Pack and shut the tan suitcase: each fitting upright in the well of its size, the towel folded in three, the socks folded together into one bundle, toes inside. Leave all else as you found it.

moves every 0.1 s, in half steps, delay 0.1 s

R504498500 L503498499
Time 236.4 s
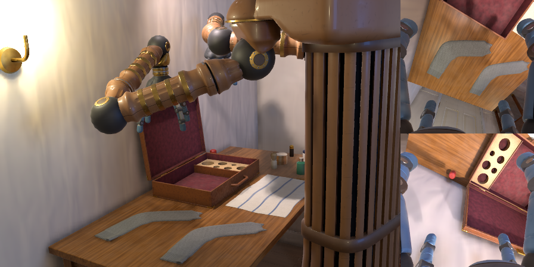C514 R520570776500600500425500434195t500390679i609500679m500609679r391500679e523518674 L463590646500600500575500566196t500610679i610500679m500390679r390500679e434562556

R517500494499502497500e501494503
R538504487499508495500e500484493
R563510479496514491500e499492490
R586512471495516485500e498508492
R598516467495518481500e497524498
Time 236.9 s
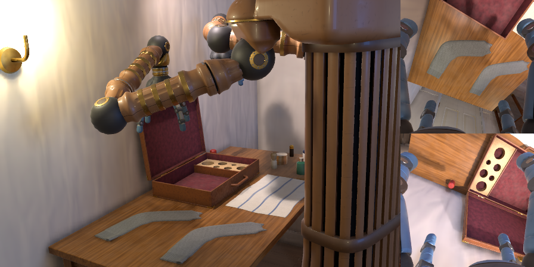C514 R531571773505600498420503440195t500390679i609500679m500609679r391500679e522516671 L463590646500600500575500566196t500610679i610500679m500390679r390500679e434562556

R601516466493522480500e497524501
R602516467493522480500e500498500
R602516467493520480500e501502503
R601514466493520480500e500522507
R601516469493520480500
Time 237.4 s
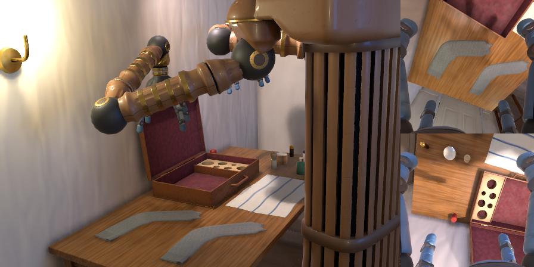C514 R558576763521597490411515456195t500390679i609500679m500609679r391500679e521518669 L463590646500600500575500566196t500610679i610500679m500390679r390500679e434562556

R603518470493520480500
R604516468493520480500
R589514471494518483500
R567510476495514485500
R543506486496508491500
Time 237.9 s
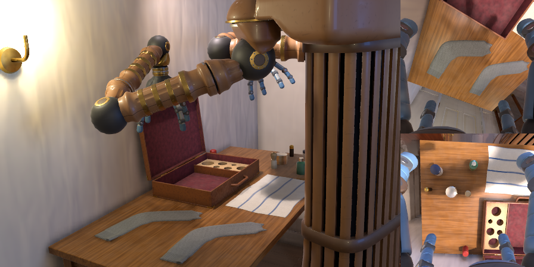C514 R584580754534592480408527471195t500390679i609500679m500609679r391500679e522526672 L463590646500600500575500566196t500610679i610500679m500390679r390500679e434562556

hold
hold
hold
L504498500
hold
R506500501
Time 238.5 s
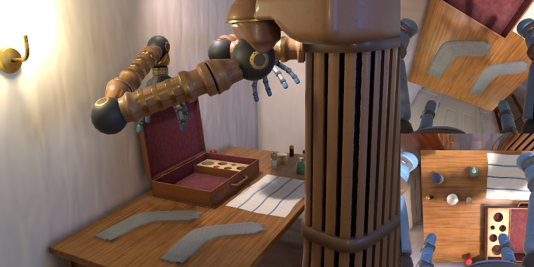C514 R587581753536591478408530473195t500390679i609500679m500609679r391500679e522528674 L463590646500600500575500566196t500610679i610500679m500390679r390500679e434562556

R509498501
hold
hold
R503500499
B498497504
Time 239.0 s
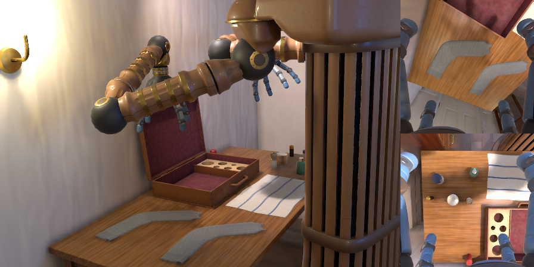C514 R588580753536591478408530473195t500390679i609500679m500609679r391500679e522528674 L463590646500600500575500566196t500610679i610500679m500390679r390500679e434562556

B494488514
B490476527
B485465539
B481456548
B478449556
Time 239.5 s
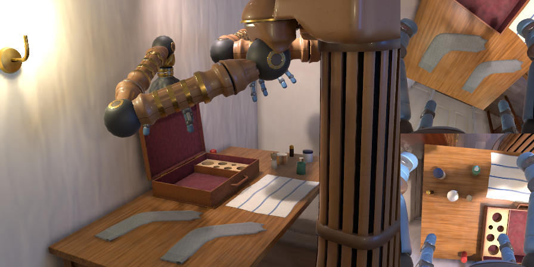C514 R584580756538591481412530464195t500390679i609500679m500609679r391500679e526528671 L470590637501600500568500573196t500610679i610500679m500390679r390500679e447562547

B477444561
B477443563
B478446561
B480450557
B482456549
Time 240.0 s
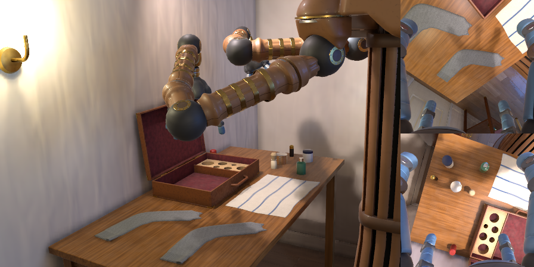C514 R577580761541591491422530445195t500390679i609500679m500609679r391500679e539528665 L494590619500600500549500587196t500610679i610500679m500390679r390500679e490562525

B485465539
B489477527
B495489514
hold
hold
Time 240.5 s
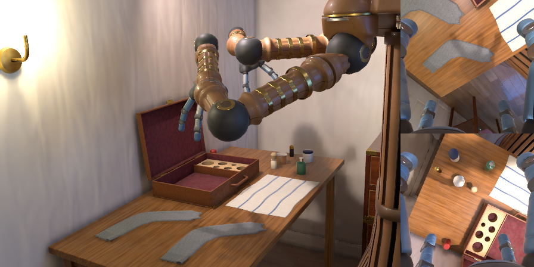C514 R573580763542591495429529436195t500390679i609500679m500609679r391500679e547528663 L506590613500600500540500592196t500610679i610500679m500390679r390500679e517562518

hold
hold
hold
hold
hold
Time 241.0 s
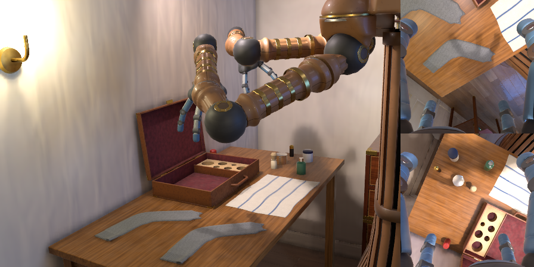C514 R572580762542591495429530437195t500390679i609500679m500609679r391500679e546528662 L505590612500600500540500592196t500610679i610500679m500390679r390500679e516562518

hold
hold
hold
R504494500 L504494500
R505484503e500486504 L503482502e498486503
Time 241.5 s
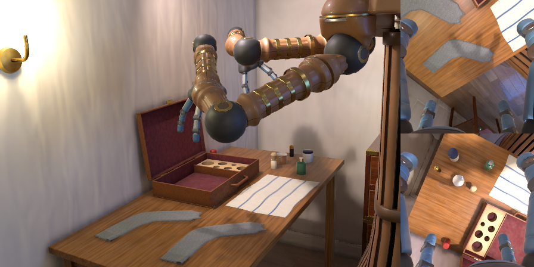C514 R572580762542591495429530437195t500390679i609500679m500609679r391500679e546528662 L505590612500600500540500592196t500610679i610500679m500390679r390500679e516562518

R503470502e500472504 L503468502e498470503
R503458502e501464503 L503456502e498460503
R504452500e501458503 L504450500e498456503
R504450500e500456504 L504448500e498454503
R502456501e500458504 L503454502e498456503
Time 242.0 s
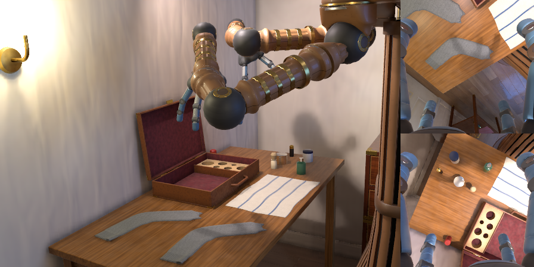C514 R572570762542591495429530437195t500390679i609500679m500609679r391500679e546520662 L505579612500600500540500592196t500610679i610500679m500390679r390500679e516554518

R502458501e500460504 L503458502e498458503
R503460502e500462504 L502460501e499460502
R503460502e500464504 L502458501e499462502
R503460502e500464504 L503458502e499462502
R503460502e499464502 L504460500e499462502
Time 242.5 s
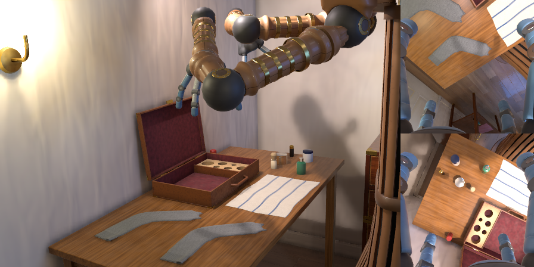C514 R572558762542591495429530437195t500390679i609500679m500609679r391500679e546508662 L505568612500600500540500592196t500610679i610500679m500390679r390500679e516542518

R504464500e499466502 L504462500e499464502
R504470500e499470502 L503468502e501468503
R503482502e499478502 L503480502e503476502
hold
hold
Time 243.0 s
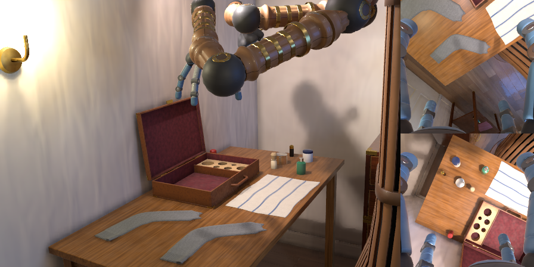C514 R572551762542591495429530437195t500390679i609500679m500609679r391500679e546498662 L505560612500600500540500592196t500610679i610500679m500390679r390500679e516532518

hold
hold
hold
R511520502501504505500t500505500i495500500m500495500r505500500
R518546506504506509500t500511500i490500500m500490500r510500500
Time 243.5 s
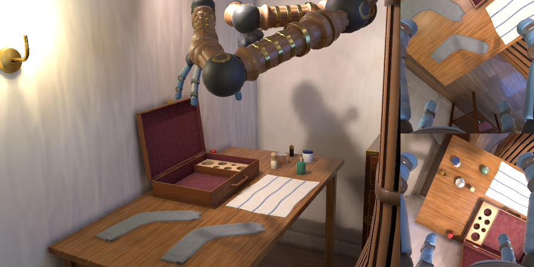C514 R572551762541591495428529437195t500391679i609500679m500609679r391500679e546498662 L505560612500600500540500592196t500610679i610500679m500390679r390500679e516532518

R525574508505510515500t500511500i489500500m500489500r511500500
R529594510505512519500t500509500i489500500m500489500r511500500
R531602511507514520500t500506500i489500500m500489500r511500500
R532602509509514521500t500505500i489500500m500489500r511500500
R533602507509514521500t500505500i489500500m500489500r511500500
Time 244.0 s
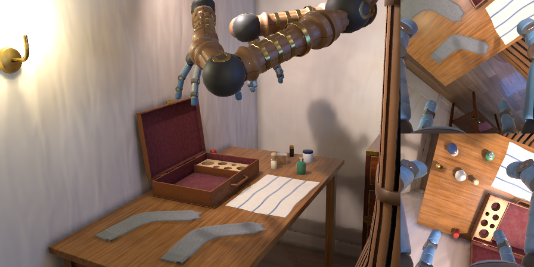C514 R578576764527596496418520447165t500406679i591500679m500591679r409500679e546507664 L505560612500600500540500592196t500610679i610500679m500390679r390500679e516532518

R534600508509512521500t500507500i489500500m500489500r511500500
R533600510509512521500t500508500i489500500m500489500r511500500e504548516
R532602509509514521500t500508500i489500500m500489500r511500500e507552520
R532602509509514521500t500509500i489500500m500489500r511500500e507548520
R532602509509514521500t500509500i489500500m500489500r511500500e509550524
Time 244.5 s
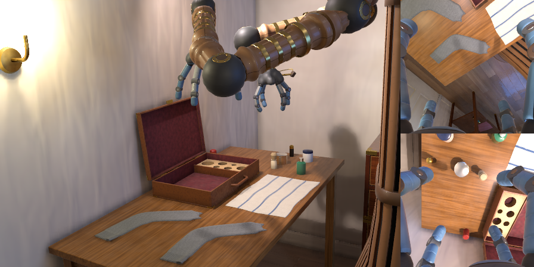C514 R586605767507600501409507459137t500418679i574500679m500574679r426500679e547519669 L505560612500600500540500592196t500610679i610500679m500390679r390500679e516533518

R533604507509514521500t500509500i488500500m500488500r512500500
R533602507509514521500t500509500i488500500m500488500r512500500
R530598508509514521500t500510500i488500500m500488500r512500500
R528594507509514521500t500512500i489500500m500489500r511500500e518556529
R524586507506510517500t500512500i494500500m500494500r506500500e520556525
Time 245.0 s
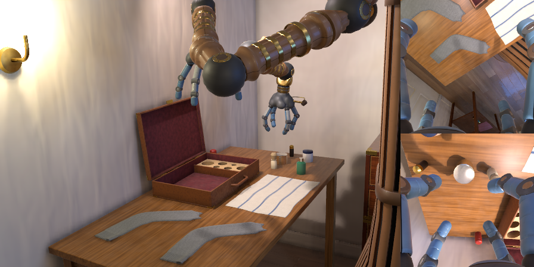C514 R593633769488599508404491472103t500433679i556500679m500556679r444500679e551533677 L505560612500600500540500592196t500610679i610500679m500390679r390500679e516532518

R520578505504508514500t500512500i496500500m500496500r504500500e518548520
R512566503t500503499i494500499m500495499r505500499
R506554501t500510497i483500495m500483495r517500495
R503530499502500501500t500505500i500500499m500500499r501500500
R503508499t500507499i495500498m500494498r506500498
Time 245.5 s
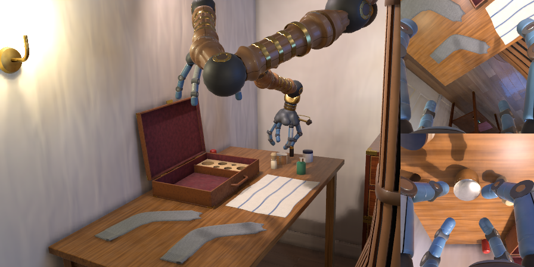C514 R596652770481598511404484476074t500449678i542500677m500542677r458500677e555545683 L505560612500600500540500592196t500610679i610500679m500390679r390500679e517532518

Rt500499501i508500502m500508502r492500502
Ri506500502m500506502
Rt500498501
hold
R502510501
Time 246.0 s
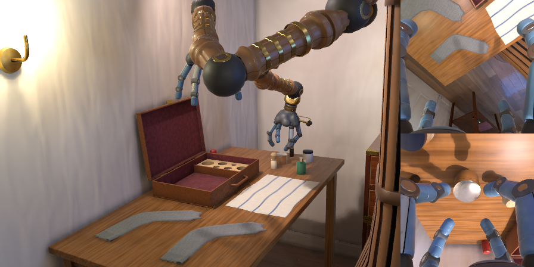C514 R596652770481597512404484476081t500450679i550500679m500550679r451500679e556546682 L505560612500600500540500592196t500610679i610500679m500390679r390500679e517532518

R502526501
R502542501
R500556500
R503556499
R503542499
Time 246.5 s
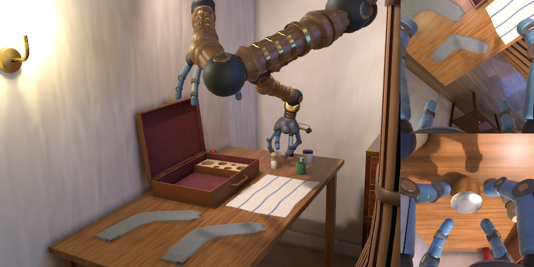C514 R596663770481597512404484476081t500450679i550500679m500550679r450500679e558550683 L505560612500600500540500592196t500610679i610500679m500390679r390500679e517532518

R503524499
hold
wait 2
R502500501
Rt500505500i495500500m500495500r505500500
hold
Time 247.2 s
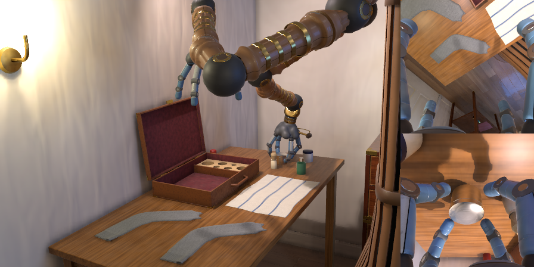C514 R596667770481597512404484476081t500450679i550500679m500550679r450500679e559553684 L505560612500600500540500592196t500610679i610500679m500390679r390500679e517532518

Rt500505500i495500500m500495500
Rt500505500i495500500m500495500r505500500
Rt500505500i495500500m500495500
Rt500505500i495500500m500495500r505500500
Rt500505500i495500500m500495500r505500500
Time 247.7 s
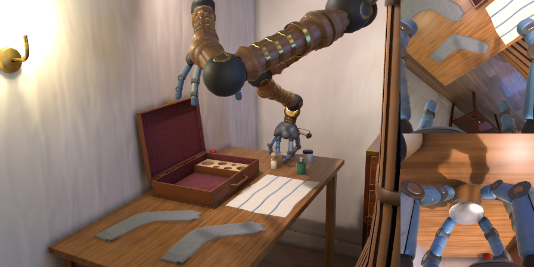C514 R596667770481597512404484476065t500458679i542500679m500543679r457500679e559553684 L505560612500600500540500592196t500610679i610500679m500390679r390500679e517532518

Rt500505500i495500500m500495500r505500500
Rt500505500i495500500m500495500r499500500
Rt500499500i495500500m500500499
Rt500503498i496500498m500495498r505500498
Rt500507497i492500496m500490496r511500496
Rt500511496i488500495m500485495r516500495
Ri487500495
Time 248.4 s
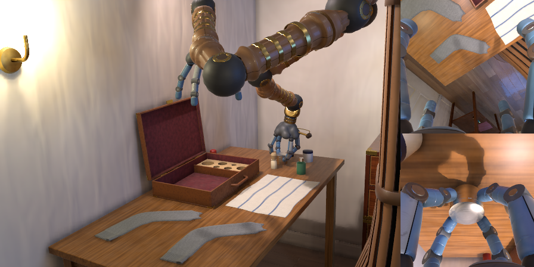C514 R596667770481597512404484476055t500463679i536500679m500538679r461500678e559553684 L505560612500600500540500592196t500610679i610500679m500390679r390500679e517532518

hold
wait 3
R502486501e499498495
R502464501
R503438499
R503410499
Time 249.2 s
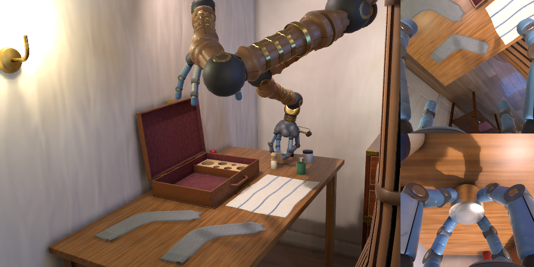C514 R596664770481597512404484476055t500464679i536500679m501538679r461500679e559551683 L505560612500600500540500592196t500610679i610500679m500390679r390500679e516532518

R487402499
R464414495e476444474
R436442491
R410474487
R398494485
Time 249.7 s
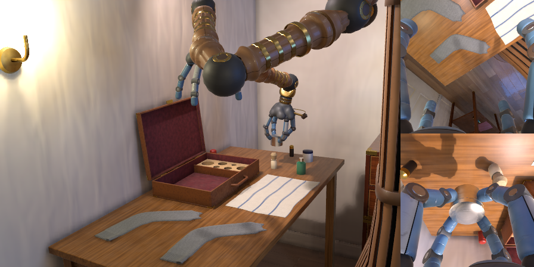C514 R588642769481597512404484476054t500464679i536500679m501538679r461500679e552537677 L505560612500600500540500592196t500610679i610500679m500390679r390500679e516532518

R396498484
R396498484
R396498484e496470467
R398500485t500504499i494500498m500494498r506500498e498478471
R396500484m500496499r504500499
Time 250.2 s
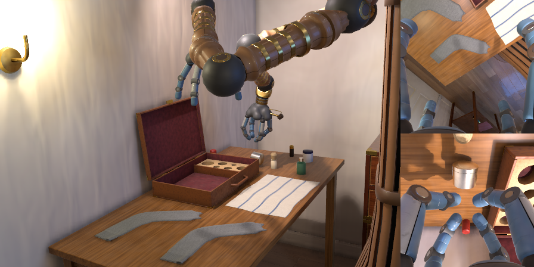C514 R558641764481597512404484476033t500472675i525500674m500525675r474500674e549525666 L505560612500600500540500592196t500610679i610500679m500390679r390500679e516532518

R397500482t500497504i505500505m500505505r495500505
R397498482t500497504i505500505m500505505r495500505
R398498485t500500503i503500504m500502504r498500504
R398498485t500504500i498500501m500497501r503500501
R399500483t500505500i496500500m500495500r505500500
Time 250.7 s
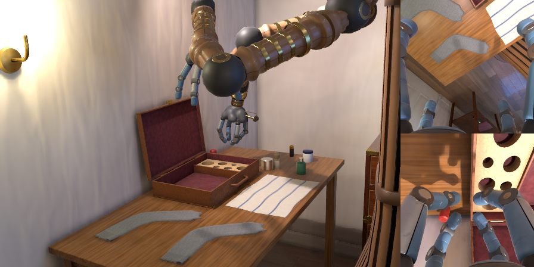C514 R529641759481598512404484476037t500472679i527500679m500528679r471500679e549519662 L505560612500600500540500592196t500610679i610500679m500390679r390500679e516532518

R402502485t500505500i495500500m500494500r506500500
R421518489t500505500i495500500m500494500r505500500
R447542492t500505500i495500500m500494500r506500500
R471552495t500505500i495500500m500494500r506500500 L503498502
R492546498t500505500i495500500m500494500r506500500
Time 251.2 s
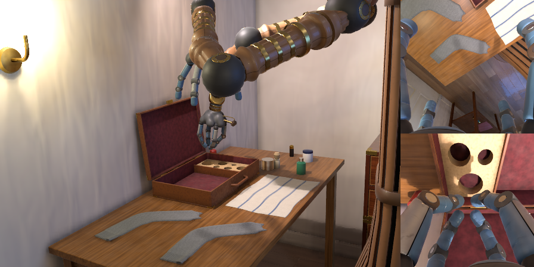C514 R504646755482598512404485476020t500480679i521500679m500520679r479500679e548521665 L505560612500600500540500592196t500610679i610500679m500390679r390500679e516532518

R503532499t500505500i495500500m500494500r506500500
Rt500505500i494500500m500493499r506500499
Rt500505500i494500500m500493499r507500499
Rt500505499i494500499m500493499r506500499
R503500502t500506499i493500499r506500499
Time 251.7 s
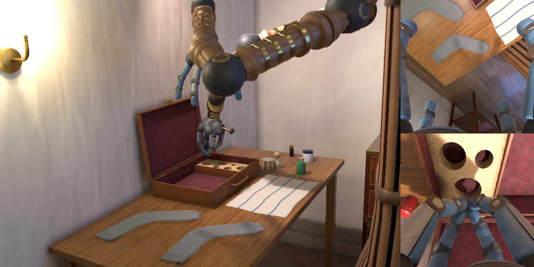C514 R503653755481597512404484476005t500487679i514500680m500512680r487500679e549526666 L505560612500600500540500592196t500610679i610500679m500390679r390500679e516532518

R503488502t500495500i504500499m500506499r495500499e501504498
R503468502t500489499i510500498m500512498r490500498
R502440501t500485499i515500498m500520501r485500498
R503416502t500483500i518500500m500519500r482500500
R515410502t500482500i519500501m500518500r481500501
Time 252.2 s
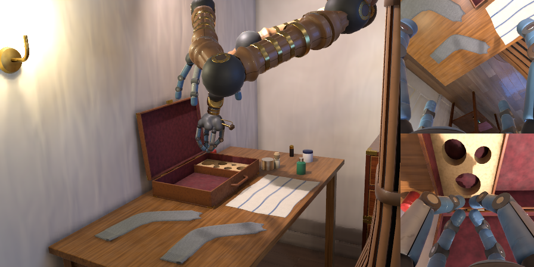C514 R503646755480597512404484476023t500478679i521500678m500521679r480500678e549522664 L505560612500600500540500592196t500610679i610500679m500390679r390500679e516532518

R537418503t500482500i519500501m500517499r481500501
R562440508498500496500t500483500i518500500m500518500r481500500
R585472513495500493500r487500500
R598494515493500492500i507500500
R600500514493500492500
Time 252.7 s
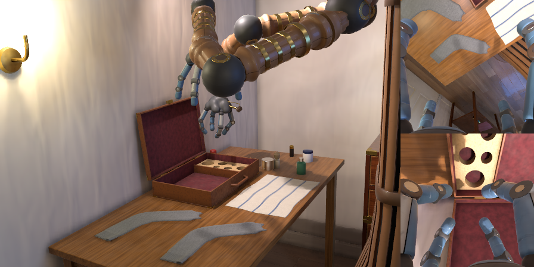C514 R515628756483598511404485476077t500451679i547500679m500548679r452500679e547508660 L505560612500600500540500592196t500610679i610500679m500390679r390500679e516532518

R600502514495500493500
R601502513495500493500e499514513
R601500513495500493500
R600498512495500493500
R601500513495500493500
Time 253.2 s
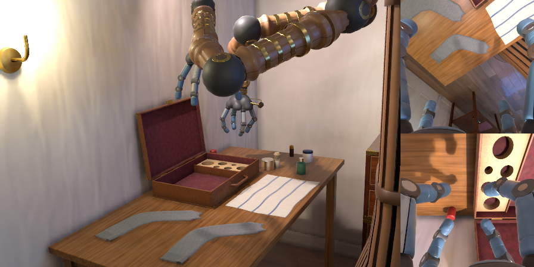C514 R543628760489599507403490477081t500450679i550500679m500550679r450500679e547509663 L505560612500600500540500592196t500610679i610500679m500390679r390500679e516532518

R600502514495500493500
R600502514495500493500
R600500514497500494500
R599498513497500494500
R600498512495500493500
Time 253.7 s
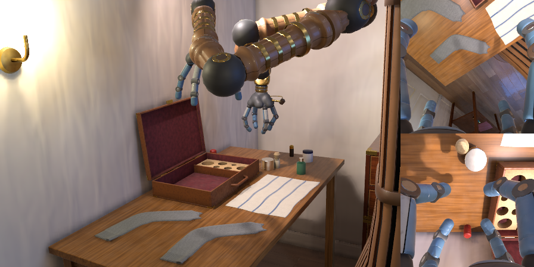C514 R570628763495600503403495477081t500450679i550500679m500550679r450500679e546513672 L505560612500600500540500592196t500610679i610500679m500390679r390500679e516532518

R589500510495500493500
R568500510497500494500e503522527
R543500506e504520516
R520500502
hold
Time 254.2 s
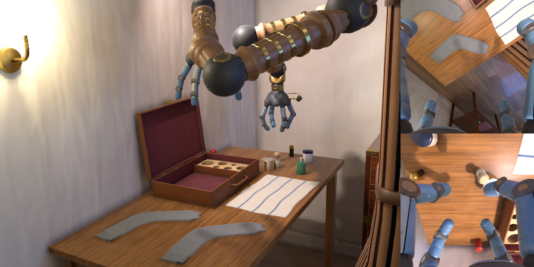C514 R591628765500600500403500477081t500450679i550500679m500550679r450500679e547518680 L505560612500600500540500592196t500610679i610500679m500390679r390500679e516532518

hold
hold
R498506496499494502500
R492512491500486504500
R487518486502476508500
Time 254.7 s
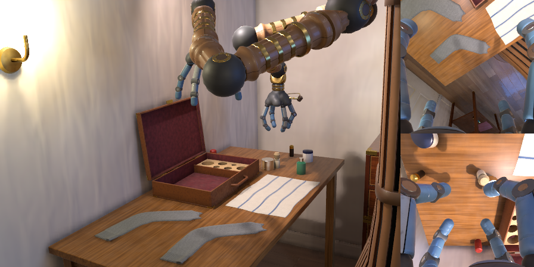C514 R591629765499600500403499475081t500450679i550500679m500550679r450500679e547519680 L505560612500600500540500592196t500610679i610500679m500390679r390500679e516532518

R483522481501470510500
R483526478501468510500
R483526478503468511500
R482524480503468511500
R482524480501468510500
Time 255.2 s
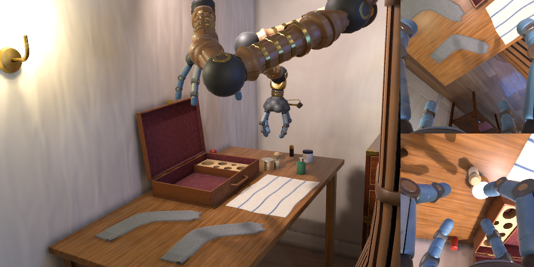C514 R585635759491600500414493449081t500450679i550500679m500550679r450500679e548525674 L505560612500600500540500592196t500610679i610500679m500390679r390500679e516532518

R483524481501468510500
R487522483501468510500
R489518487500468512500
R490516490500468512500e513536494
R487526486501474510500
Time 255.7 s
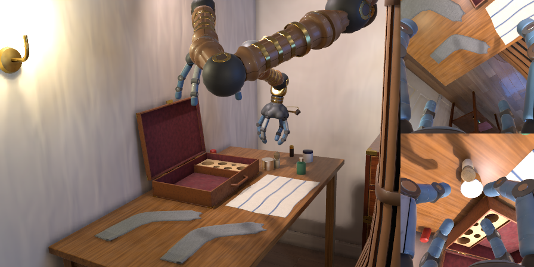C514 R580641754483598497435486425081t500450679i550500679m500550679r450500679e551533669 L505560612500600500540500592196t500610679i610500679m500390679r390500679e516532518

R487538483500480507500
R489544487
R493542492
R498524496502500501500
R501508498
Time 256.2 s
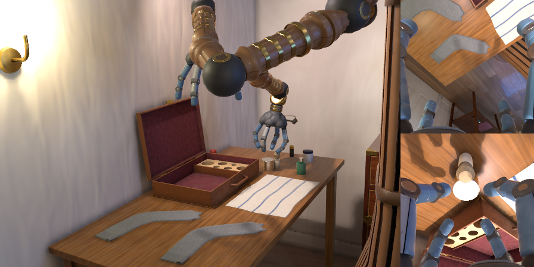C514 R576651751478597494448484416081t500450679i550500679m500550679r450500679e554541667 L505560612500600500540500592196t500610679i610500679m500390679r390500679e516532518

hold
hold
R503504502502498492500
R502514501505496484500
R500524500505494475500
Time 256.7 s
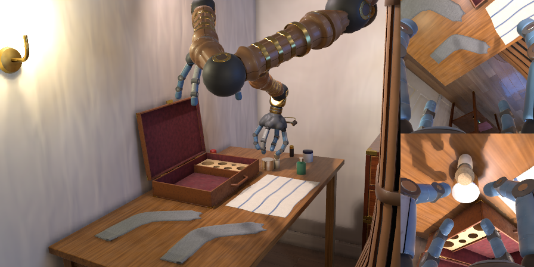C514 R576653750481598496449486415081t500450679i550500679m500550679r450500679e555541666 L505560612500600500540500592196t500610679i610500679m500390679r390500679e516532518

R500530500506492469500
R499538502506494478500
R501544503505498491500
R503540502e513526498
R504530500e511522502
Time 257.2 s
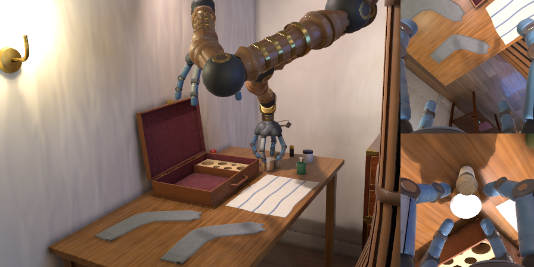C514 R576662751500600500451500413081t500450679i550500679m500550679r450500679e558545660 L505560612500600500540500592196t500610679i610500679m500390679r390500679e516532518

R503516499
R503504499500500500500
hold
hold
Rt500503500i497500500m500497500r503500500
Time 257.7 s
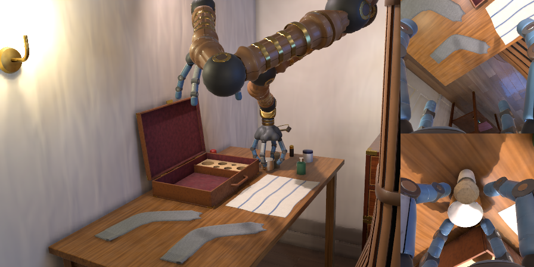C514 R576667750500600500452500413081t500450679i550500679m500550679r450500679e559548660 L505560612500600500540500592196t500610679i610500679m500390679r390500679e516532518

Rt500505500i495500500m500494500r505500500
Rt500505500i495500500r505500500
Rt500505500i495500500m500494500r505500500
Rt500505500i495500500m500494500r505500500
Rt500505500i495500500m500494500r505500500
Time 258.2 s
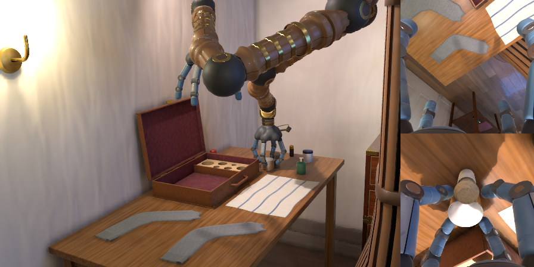C514 R576667751500600500452500413067t500457679i544500679m500543679r456500679e559548660 L505560612500600500540500592196t500610679i610500679m500390679r390500679e516532518

Rt500505500i495500500m500494500r505500500
Rt500505500i495500500m500494500r500501500
Rt500505500i495500500m500494500r498500500
Rt500500499i495500500m500499500
Ri495500500m500500499r499500500
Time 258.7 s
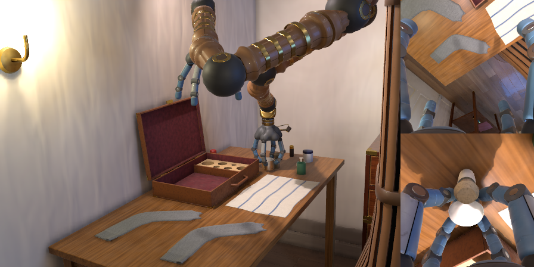C514 R576666751500600500452500413056t500462680i536500679m500538680r457500679e559548660 L505560612500600500540500592196t500610679i610500679m500390679r390500679e516532518

R502500501i495500500
Rt500504499i497500498m500493497r505500498
Rt500508498i491500496m500486496r511500497
Rt500512496i486500493m500481493r517500494
Rt500512495i485500493
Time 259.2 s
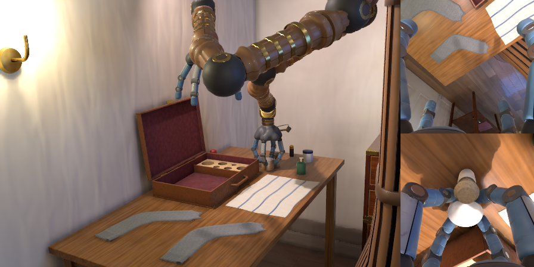C514 R576667751500600500452500413054t500463679i533500678m500536679r459500679e559548660 L505560612500600500540500592196t500610679i610500679m500390679r390500679e516532518

hold
hold
R502496501i486501494m499482493
R502484501
R502470501
R503454499
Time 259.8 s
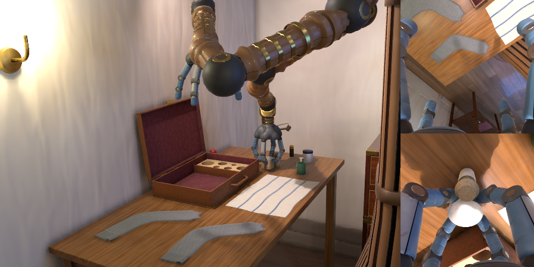C514 R576664751500600500452500413053t500463678i532500678m501536679r459500679e559547660 L505560612500600500540500592196t500610679i610500679m500390679r390500679e516532518

R502436501
R503420502
R503412502e485458489
R502424501
R502444501
